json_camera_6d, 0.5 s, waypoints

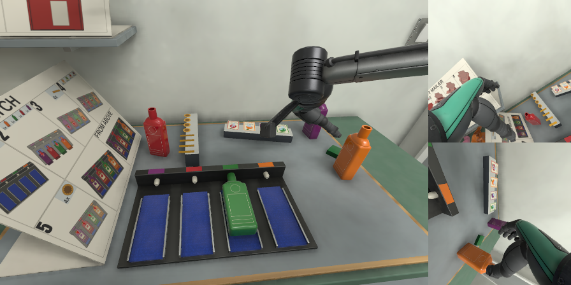R 258 -42 483, 76 49 43, -21 -44 87, 76, tips 15 1 124, 21 92 126, 4 92 125, -12 93 122, -27 91 108. L -128 -285 281, -4 65 76, 9 76 -65, 96, tips 15 12 123, 21 -106 124, 4 -106 125, -13 -107 122, -28 -104 102. Base. Head -6 29. Camera 425, 1 -80 -60
{"right": {"position": [0.258, -0.042, 0.483], "rotation": [-0.618, 0.750, 0.235, -0.208, -0.444, 0.872], "gripper": 0.076, "thumb": [0.015, 0.001, 0.124], "index": [0.021, 0.092, 0.126], "middle": [0.004, 0.092, 0.125], "ring": [-0.012, 0.093, 0.122], "little": [-0.027, 0.091, 0.108]}, "left": {"position": [-0.128, -0.285, 0.281], "rotation": [0.995, -0.045, 0.087, 0.091, 0.758, -0.646], "gripper": 0.096, "thumb": [0.015, 0.012, 0.123], "index": [0.021, -0.106, 0.124], "middle": [0.004, -0.106, 0.125], "ring": [-0.013, -0.107, 0.122], "little": [-0.028, -0.104, 0.102]}, "base": [0.000, 0.000, 0.000], "head": [-0.101, 0.501]}

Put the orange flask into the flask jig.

{"right": {"position": [0.328, 0.016, 0.527], "rotation": [-0.512, 0.684, 0.519, 0.023, -0.593, 0.805], "gripper": 0.076, "thumb": [0.016, 0.000, 0.124], "index": [0.021, 0.093, 0.125], "middle": [0.004, 0.093, 0.125], "ring": [-0.012, 0.092, 0.122], "little": [-0.027, 0.092, 0.108]}, "left": {"position": [-0.128, -0.284, 0.281], "rotation": [0.995, -0.045, 0.087, 0.091, 0.758, -0.646], "gripper": 0.096, "thumb": [0.015, 0.012, 0.123], "index": [0.021, -0.106, 0.124], "middle": [0.004, -0.106, 0.125], "ring": [-0.013, -0.107, 0.122], "little": [-0.028, -0.104, 0.102]}, "base": [0.000, 0.000, 0.001], "head": [-0.101, 0.501]}
